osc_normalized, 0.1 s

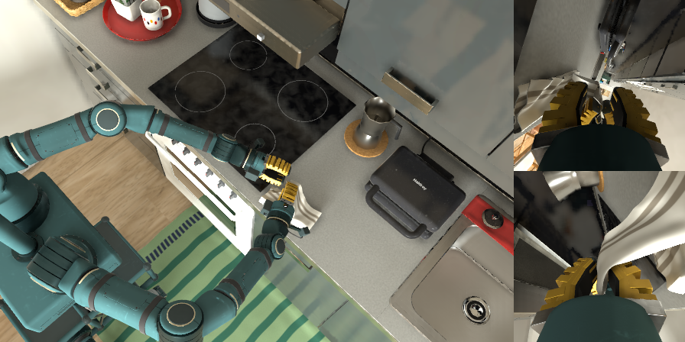R 657 -418 1006, 89 43 -14, -21 12 -97, 4. L 685 -368 995, 41 -89 -21, 22 -12 97, 35. Camera 170 -710 2226, 34 30 -89, 71 -71 3

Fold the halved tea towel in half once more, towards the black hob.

[0.000, 0.000, 0.000, 0.000, 0.000, 0.000, 0.86, 0.004, -0.013, -0.005, -0.004, -0.014, 0.056, 0.23]
